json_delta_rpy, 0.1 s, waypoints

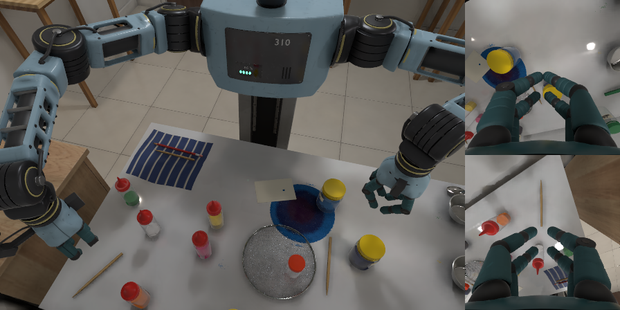R 579 -320 163, 0 0 -100, -54 -84 0, 14, tips 19 -15 131, 19 15 131, -19 15 131, -19 -15 131. L 389 290 164, 0 0 -100, 43 90 0, 0, tips 19 8 131, 19 -7 130, -19 -11 131, -19 11 131. Base. Camera 730 46 735, -58 -14 -80, -18 98 -4

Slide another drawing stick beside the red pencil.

{"right": {"position": {"x": 11.9, "y": -5.2, "z": -44.8}, "rotation": {"roll": -0.1, "pitch": -0.2, "yaw": -0.3}, "grip": 0.12, "thumb": {"thumb_x": 0.0, "thumb_y": 0.9, "thumb_z": 0.9}, "index": {"index_x": 0.0, "index_y": -0.4, "index_z": 0.8}, "middle": {"middle_x": 0.0, "middle_y": 0.1, "middle_z": 0.0}, "ring": {"ring_x": 0.0, "ring_y": 0.6, "ring_z": -0.1}}, "left": {"position": {"x": -0.3, "y": 0.2, "z": 0.0}, "rotation": {"roll": 0.0, "pitch": 0.3, "yaw": -0.8}, "thumb": {"thumb_x": 0.0, "thumb_y": 0.4, "thumb_z": -0.4}, "index": {"index_x": 0.0, "index_y": 1.3, "index_z": -0.1}, "middle": {"middle_x": 0.0, "middle_y": -0.2, "middle_z": 0.1}, "ring": {"ring_x": 0.0, "ring_y": 0.2, "ring_z": 0.1}}, "base": {"forward": 0.6, "left": 0.4, "turn_left": 0.0}}
